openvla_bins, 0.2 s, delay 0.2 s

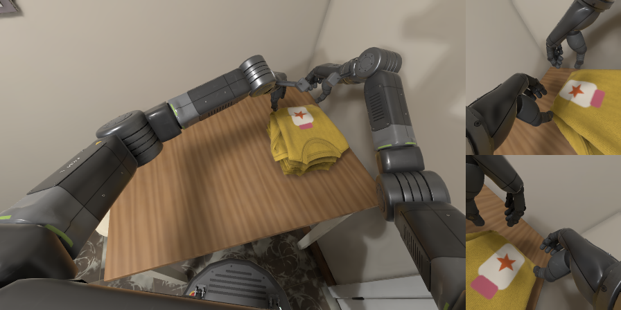R 271 -207 693, -6 44 90, -41 -83 38, 40, tips 15 19 124, 21 74 125, 4 74 125, -13 74 122, -28 77 109. L 148 -176 672, 21 45 87, -38 85 -36, 39, tips 15 -19 125, 21 -73 125, 4 -74 125, -13 -74 121, -28 -76 109. Base. Camera 583, -1 -58 -82

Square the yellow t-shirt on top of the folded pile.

129 136 117 128 128 128 106 128 128 128 128 128 128 128 128 128 128 128 128 128 128 128 117 138 118 132 138 138 99 128 128 128 128 129 128 128 128 128 128 129 128 128 128 128 128 128 128
